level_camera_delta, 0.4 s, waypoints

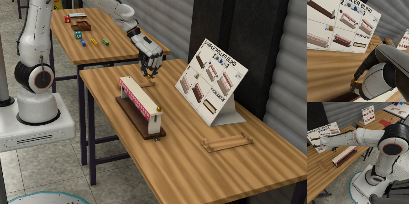R 18 708 1610, -2 100 -2, 94 2 -34, 5, tips 22 48 176, 22 83 179, 10 64 89, -14 61 80, -31 59 72. Base. Camera 879, 2 47 88, 100 -5 0

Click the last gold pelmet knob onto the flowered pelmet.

R424485550502493497495t501508498i501491497m500500500r500500500l500500500 B500500500
